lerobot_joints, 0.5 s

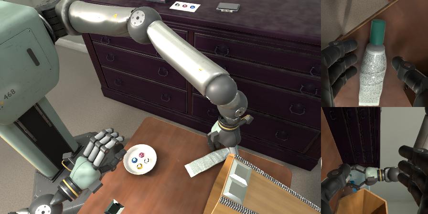R joints 61 63 -97 125 12 17 57, 448 -7 162, 23 97 1, -4 0 100, 70, tips 0 -45 145, 23 42 147, 0 43 146, -23 43 147. L joints 97 8 -128 41 -65 32 -88, 718 185 26, 5 -3 -100, 79 -61 5, 50, tips 0 35 145, 23 -33 147, 0 -33 147, -23 -33 147. Torso joints 497. Camera 757 -224 698, -37 56 -75, 88 47 -8
{"right_j1.pos": 60.7, "right_j2.pos": 63.3, "right_j3.pos": -97.1, "right_j4.pos": 124.7, "right_j5.pos": 11.8, "right_j6.pos": 17.4, "right_j7.pos": 56.8, "right_grip.pos": 56, "right_thumb_x.pos": 0.0, "right_thumb_y.pos": -45.0, "right_thumb_z.pos": 145.0, "right_index_x.pos": 23.0, "right_index_y.pos": 42.4, "right_index_z.pos": 146.5, "right_middle_x.pos": 0.0, "right_middle_y.pos": 42.8, "right_middle_z.pos": 146.4, "right_ring_x.pos": -23.0, "right_ring_y.pos": 42.7, "right_ring_z.pos": 146.7, "left_j1.pos": 96.9, "left_j2.pos": 7.5, "left_j3.pos": -128.0, "left_j4.pos": 40.9, "left_j5.pos": -65.3, "left_j6.pos": 31.7, "left_j7.pos": -88.5, "left_grip.pos": 40, "left_thumb_x.pos": 0.0, "left_thumb_y.pos": 34.7, "left_thumb_z.pos": 144.9, "left_index_x.pos": 23.0, "left_index_y.pos": -32.7, "left_index_z.pos": 146.8, "left_middle_x.pos": 0.0, "left_middle_y.pos": -33.0, "left_middle_z.pos": 146.9, "left_ring_x.pos": -23.0, "left_ring_y.pos": -33.5, "left_ring_z.pos": 146.5, "t1.pos": 497.2}

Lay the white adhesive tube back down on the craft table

{"right_j1.pos": 60.7, "right_j2.pos": 63.3, "right_j3.pos": -97.1, "right_j4.pos": 124.7, "right_j5.pos": 11.8, "right_j6.pos": 17.4, "right_j7.pos": 56.8, "right_grip.pos": 55, "right_thumb_x.pos": 0.0, "right_thumb_y.pos": -45.0, "right_thumb_z.pos": 145.0, "right_index_x.pos": 23.0, "right_index_y.pos": 42.6, "right_index_z.pos": 146.5, "right_middle_x.pos": 0.0, "right_middle_y.pos": 43.2, "right_middle_z.pos": 146.4, "right_ring_x.pos": -23.0, "right_ring_y.pos": 43.2, "right_ring_z.pos": 146.7, "left_j1.pos": 107.1, "left_j2.pos": 14.0, "left_j3.pos": -124.7, "left_j4.pos": 52.0, "left_j5.pos": -72.1, "left_j6.pos": 31.2, "left_j7.pos": -88.7, "left_grip.pos": 41, "left_thumb_x.pos": 0.0, "left_thumb_y.pos": 35.1, "left_thumb_z.pos": 144.9, "left_index_x.pos": 23.0, "left_index_y.pos": -32.9, "left_index_z.pos": 146.8, "left_middle_x.pos": 0.0, "left_middle_y.pos": -33.3, "left_middle_z.pos": 146.9, "left_ring_x.pos": -23.0, "left_ring_y.pos": -33.1, "left_ring_z.pos": 146.5, "t1.pos": 497.2}
